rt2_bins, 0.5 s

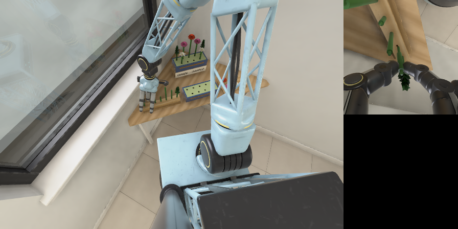R 487 255 947, -1 15 -99, -96 26 5, 3, tips 0 -14 175, 30 105 172, 0 12 177, -30 105 171. Camera 1 193 1667, 42 -7 -90, -16 -99 0

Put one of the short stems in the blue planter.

0 105 52 165 128 128 103 255 128 128 128 128 126 129 128 128 128 128 126 129
